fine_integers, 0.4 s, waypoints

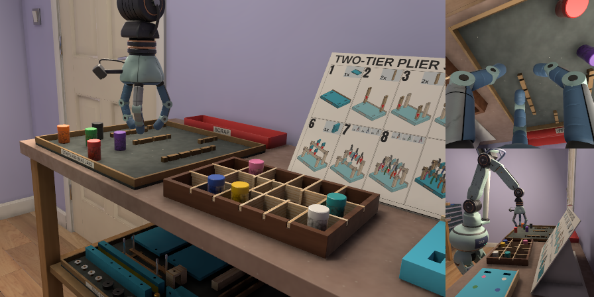R 355 118 98, 0 -1 -100, 50 87 -1, 46, tips 0 -31 147, 27 15 147, -27 16 147. Base. Camera 84 -712 280, 48 84 -26, 87 -49 4
35541,11773,9829,8121,30314,-136,4612,0,-3113,14681,2689,1550,14696,-2674,1572,14685,0,0,0

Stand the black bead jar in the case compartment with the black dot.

33233,26606,9802,8129,30359,-13,4626,0,-3122,14680,2702,1547,14691,-2734,1561,14680,2,-4,0
